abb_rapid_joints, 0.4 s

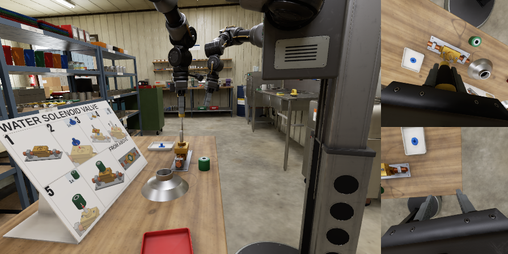R joints 109 51 -125 139 -61 -20 150, 406 -298 204, 23 9 -97, 37 -93 0, 55. L joints 110 -8 -120 102 -56 12 43, 442 -15 210, 2 2 -100, -42 91 1, 29. Torso joints 804. Camera 137 759 336, 32 -92 -23, -95 -32 -3
T_ROB_R: MoveAbsJ [108.5,50.6,-125.2,138.8,-60.5,-19.8,149.5], vmax, fine, tool0;
T_ROB_R: g_MoveTo 55.4;
T_ROB_L: MoveAbsJ [109.6,-7.7,-119.8,102.1,-56.0,12.0,43.0], vmax, fine, tool0;
T_ROB_L: g_MoveTo 28.9;
Set_torso [803.5];

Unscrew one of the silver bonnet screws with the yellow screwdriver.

T_ROB_R: MoveAbsJ [108.4,50.5,-125.3,138.7,-60.5,-19.9,149.5], vmax, fine, tool0;
T_ROB_L: MoveAbsJ [112.7,-8.5,-124.7,103.7,-48.2,12.0,-9.6], vmax, fine, tool0;
T_ROB_L: g_MoveTo 0.2;
Set_torso [804.4];
